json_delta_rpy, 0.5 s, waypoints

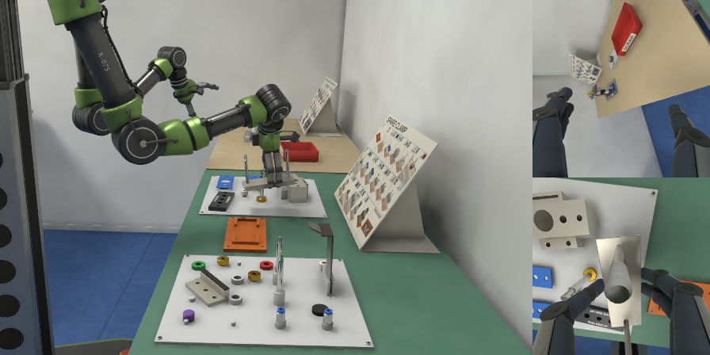R 565 -56 898, 11 2 -99, -5 -100 -3, 43, tips 0 -29 144, 12 32 146, -12 32 146. L 468 491 1025, 71 50 -50, -41 -28 -87, 126, tips 0 75 145, 12 -74 147, -12 -74 147. Base. Camera 188 -1301 1282, 27 92 -28, 96 -27 4

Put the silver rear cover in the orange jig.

{"right": {"position": {"x": -18.6, "y": -27.2, "z": 16.6}, "rotation": {"roll": -13.9, "pitch": -17.2, "yaw": 43.0}, "grip": 0.23, "thumb": {"thumb_x": 0.0, "thumb_y": 35.1, "thumb_z": -16.1}, "index": {"index_x": 0.0, "index_y": -31.4, "index_z": -10.4}, "middle": {"middle_x": 0.0, "middle_y": -30.4, "middle_z": -10.4}}, "left": {"position": {"x": 0.2, "y": -0.1, "z": -0.2}}}
